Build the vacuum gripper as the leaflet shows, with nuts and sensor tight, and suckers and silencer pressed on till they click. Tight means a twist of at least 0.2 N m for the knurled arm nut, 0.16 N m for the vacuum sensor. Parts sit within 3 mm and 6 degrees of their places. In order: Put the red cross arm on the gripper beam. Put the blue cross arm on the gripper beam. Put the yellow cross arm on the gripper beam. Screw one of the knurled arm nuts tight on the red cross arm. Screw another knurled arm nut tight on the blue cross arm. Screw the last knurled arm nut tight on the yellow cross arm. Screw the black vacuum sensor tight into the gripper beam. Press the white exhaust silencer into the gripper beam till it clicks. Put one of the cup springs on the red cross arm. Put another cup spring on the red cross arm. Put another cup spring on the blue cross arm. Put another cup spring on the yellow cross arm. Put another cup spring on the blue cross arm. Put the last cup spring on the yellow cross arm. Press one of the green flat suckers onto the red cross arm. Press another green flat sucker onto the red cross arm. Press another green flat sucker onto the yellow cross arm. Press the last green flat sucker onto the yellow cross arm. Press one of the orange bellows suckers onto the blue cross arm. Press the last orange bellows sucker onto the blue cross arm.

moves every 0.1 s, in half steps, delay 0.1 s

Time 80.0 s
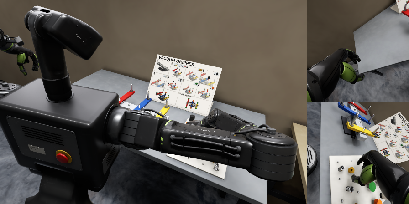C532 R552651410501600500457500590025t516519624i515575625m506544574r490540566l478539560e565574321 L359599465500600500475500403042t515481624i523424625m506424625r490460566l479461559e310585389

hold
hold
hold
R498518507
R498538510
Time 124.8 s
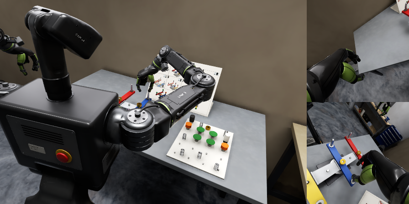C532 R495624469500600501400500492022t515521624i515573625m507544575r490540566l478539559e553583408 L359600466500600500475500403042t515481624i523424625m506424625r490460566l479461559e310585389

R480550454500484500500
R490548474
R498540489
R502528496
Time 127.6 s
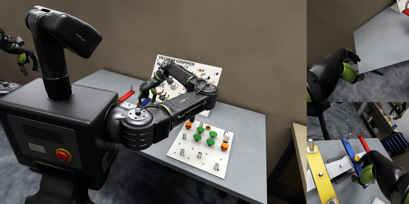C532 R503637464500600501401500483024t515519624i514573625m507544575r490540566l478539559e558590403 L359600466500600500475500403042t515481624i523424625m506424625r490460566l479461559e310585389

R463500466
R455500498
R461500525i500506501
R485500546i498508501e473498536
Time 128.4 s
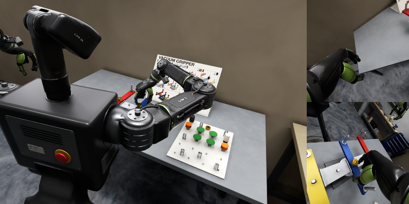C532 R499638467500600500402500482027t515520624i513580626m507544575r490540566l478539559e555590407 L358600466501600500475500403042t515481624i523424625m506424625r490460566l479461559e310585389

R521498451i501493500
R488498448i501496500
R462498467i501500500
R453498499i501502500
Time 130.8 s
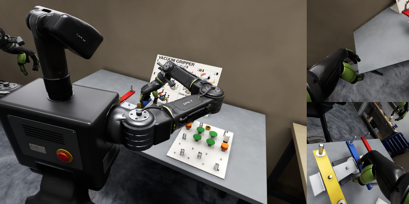C532 R501638458500600501401500483022t515519624i515570624m507544575r490540566l478539559e559590401 L359599465500600500474500403042t515481624i523424625m506424625r490460566l479461559e310585389

R460498528i500505501
R484498547i499508502
R512498554i498505501
R538500533i498498500
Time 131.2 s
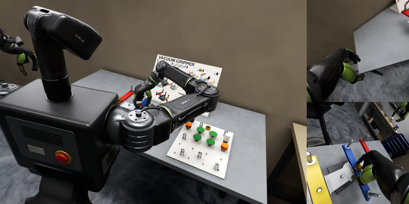C532 R495638463500600500402500482027t515520624i516580626m507544575r490540566l478539559e554591408 L358599465501600500475500403042t515481624i523424625m506424625r490460566l479461559e310585389

R552500504i499495499e513494488
R541498474i500495499
R519498453i501493499
R487498450i501496500
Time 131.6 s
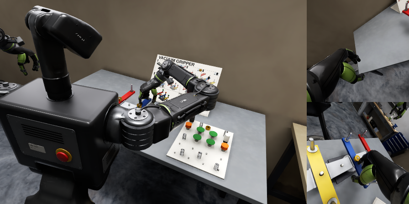C532 R503638464500600501401500483024t515519624i514573625m507544575r490540566l478539559e558590403 L359600466500600500475500403042t515481624i523424625m506424625r490460566l479461559e310585389

R462500461t500503500i501498500
R451498467t500505499i501498500m499500499r500500499
R455500471t501508499i501495499m500500497r500500497l500500498
R485500511t500507499i500494499l501500497
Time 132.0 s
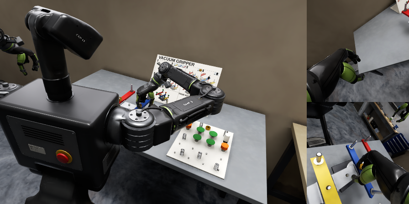C532 R495638455500600501402500482019t515523624i516569625m506544574r490540565l478539559e559590401 L359600465500600500475500403042t515481624i523424625m506424625r490460566l479461559e310585389

R512500552m500500497r500500497e474498534
R494498568t499496501i499504501m500500502r500500502l500500502e459494550
R466498566i498504501r500500502l500500502e452496552
R461500519e479498522
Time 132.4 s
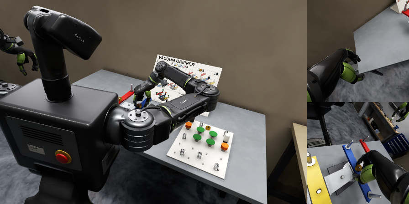C532 R492638464500600501402500482017t515526624i516572625m506544572r490540564l479539558e551590410 L359599464500600500475500403042t515481624i523424625m506424625r490460566l479461559e310585389

R470502455r500500501l500500501e519496480
R511498425i500499500r500500501
R539496424
R532498446t508507500
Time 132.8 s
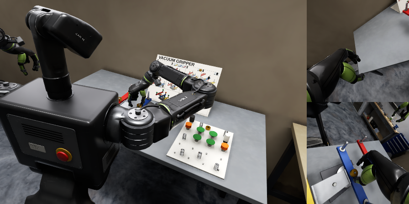C532 R490638457500600501402500482023t511519625i515571626m507544574r490540566l478539559e558590402 L359600466500600500475500403042t515481624i523424625m506424625r490460566l479461559e310585389

R514498482t503502500
Rt501501500
hold
hold
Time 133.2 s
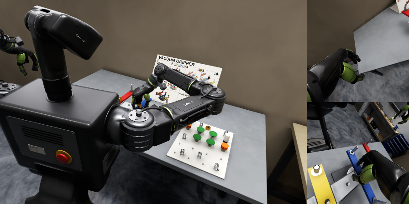C532 R492638453500600501402500483020t515523625i515571626m507544574r490540566l478539559e559590401 L359600465500600500475500403042t515481624i523424625m506424625r490460566l479461559e310585389

hold
R516496529
R523498563
R495498575
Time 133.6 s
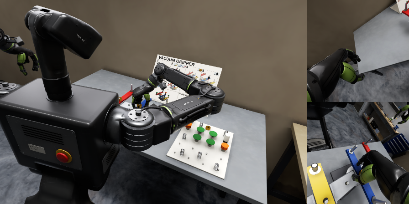C532 R494638458500600501402500483020t515523625i515571626m507544574r490540566l478539559e557591404 L359599465500600500475500403042t515481624i523424625m506424625r490460566l479461559e310585389

R463498563e452494554
R456500511i499494499e479490522
R468500450i500498500e518494481
R509496424e545500454
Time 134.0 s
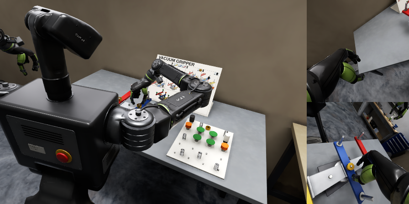C532 R487639465500600500402500482019t515523625i515571625m507544574r490540566l478539559e553590409 L359600466501600500475500403042t515481624i523424625m506424625r490460566l479461559e310585389

R541496433e546500447
R546498482t508506500e519502477
R533500543t503502500e485502522
R494500571t501500500
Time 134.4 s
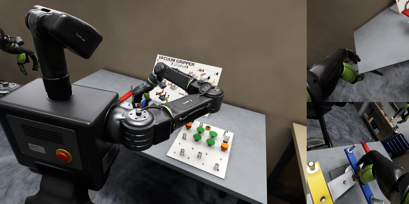C532 R495638458500600501402500483019t514523624i515570626m507544574r490540566l478539559e557590404 L359599465500600500475500403042t515481624i523424625m506424625r490460566l479461559e310585389

R463500563i499498499
R458500511i499494499
R471498451i500499500
R512496424e545496454
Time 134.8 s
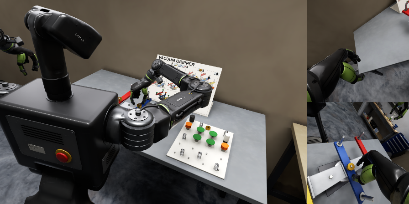C532 R488639465500600500402500482020t515523625i515570625m507544574r490540566l478539559e553590409 L358600466501600500475500403042t515481624i523424625m506424625r490460566l479461559e310585389

R543496431t503502500e546494444
R545498484t508506500e519500480
R532498547t502502500e482502522
R494500573t500501500e456502553
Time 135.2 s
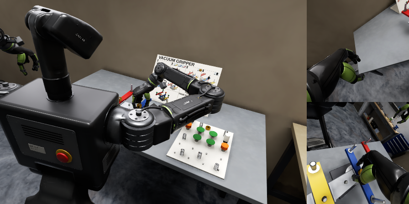C532 R495638457500600501402500483020t516523625i515571626m507544574r490540566l478539559e557590404 L359599465500600500475500403042t515481624i523424625m506424625r490460566l479461559e310585389

R460500566t499500500e451498553
R457500512i499493499
R470498455t500498500i500500499
R504496453i500502500
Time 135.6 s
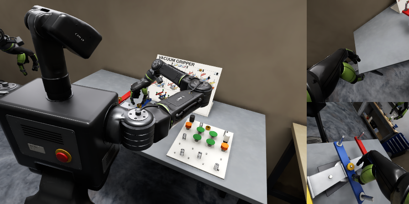C532 R488639465500600500402500482019t515523625i515570626m507544574r490540566l478539559e553590409 L358600466501600500475500403042t515481624i523424625m506424625r490460566l479461559e310585389

R529496479
R524498494t506502500
Rt502501500
hold
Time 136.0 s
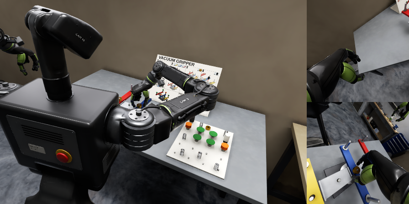C532 R491638461500600501402500483023t516520625i515573626m507544574r490540566l478539559e555590406 L359599465500600500475500403042t515481624i523424625m506424625r490460566l479461559e310585389

Rt499500500
Rt500502500i500498500
hold
R502496496t500506500i500494500
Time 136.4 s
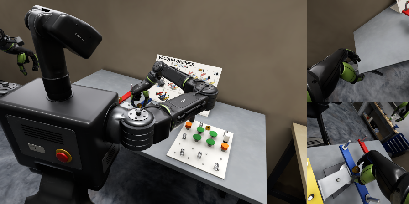C532 R491638461500600500402500483022t515521625i515572626m507544574r490540566l478539559e555590406 L359600466500600500475500403042t515481624i523424625m506424625r490460566l479461559e310585389

Ri500494500
Rt500505500i500494500
Rt500505500i500494500
Rt499505500i500494500
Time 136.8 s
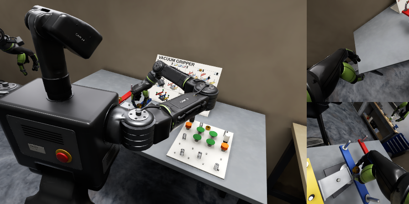C532 R491638461500600501402500483013t516527625i515566626m507544574r490540566l478539559e555590406 L359600466500600500475500403042t515481624i523424625m506424625r490460566l479461559e310585389

Rt500501499i500497499
Rt501512496i502487495m500500499r500500499l501500499
Rt502524491i504477490m500500497r500500497l501500497
R503498497500504500500t503532487i505470486
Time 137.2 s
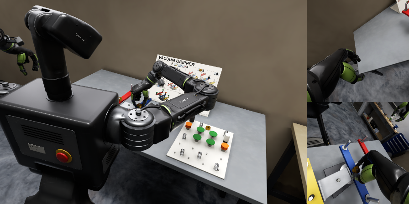C532 R491638461500600501402500483010t516528624i515563625m507544573r490540565l479539558e555590407 L359600466500600500475500403042t515481624i523424625m506424625r490460566l479461559e310585389

R503496497500520500500t503531488m500500497r500500497
R502496496500538500500i505471487m500500497r500500497l500500498e521488473
R502496496501548501500m500500497l500500498
R502498496501550501500m500500497r500500497l501501498
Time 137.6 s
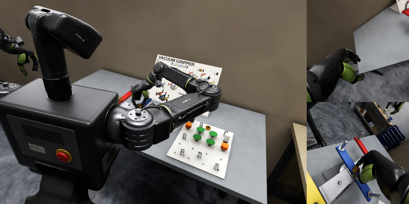C532 R491638461500600500400500506009t512529624i516562625m507544569r490540561l479540555e559589402 L359600466500600500475500403042t515481624i523424625m506424625r490460566l479461559e310586389

R501498499500550500500t508530488m500500497r500501497l501501498
R503498500500550500500
R504496502501552501500t513530488m500500497r500501497l500500498e514478477
R504496502501550501500
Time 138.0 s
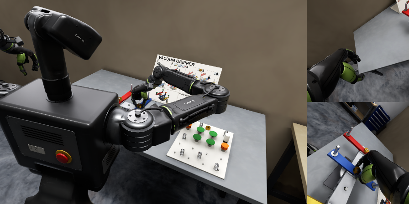C532 R490638460500600500409500542008t506530623i517561625m507544566r490541558l479541553e562586396 L359599465501600500475500403042t515481624i523424625m506424625r490460566l479461559e310585389

R504496502501538499500t517530488i504473488m500500497l500501498
R504496502501526499500
R501498499500500500500t519530488m500501498r499501499l500501499
hold
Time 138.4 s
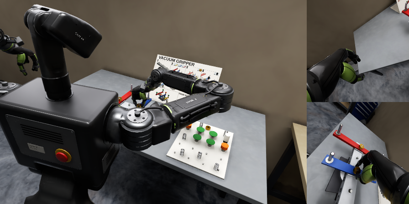C532 R490638460500600500417500556008t506530623i517561625m507544563r490541556l479541551e563584394 L359600465500600500475500403042t515481624i523424625m506424625r490460566l479461559e310584389

R501498499500496500500t521531487r499502499
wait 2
Rt516529490i503476490
R503498497t510513497i501489496
Rt500499500i500501500
Rt500497500i500503500
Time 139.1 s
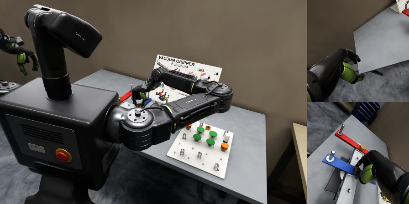C532 R490638460500600500416500554010t506529623i517562625m507545562r490543556l478542551e563584395 L359600466500600500475500403042t515481624i523424625m506424625r490460566l479461559e310584389

Rt501496500i500504500
Rt504490500i499510500m500499504r500499502l500499501
Rt507492501i499512500m500499506r500498506l501498505
Rt506496501i498507500r500499504l500499504
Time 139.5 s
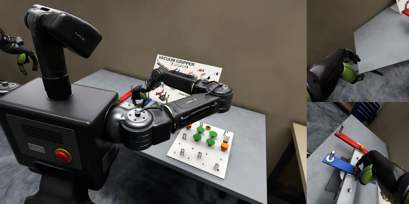C532 R490638460500600500416500554020t508522623i517569625m507544564r490542557l478541551e563584395 L359600466500600500475500403042t515481624i523424625m506424625r490460566l479461559e310584389

Rt505500501m500500506r501497504l500499503
R500494497i499499500m499500506r501498504l500500502
R501472499
R506448497m500500503r500500502
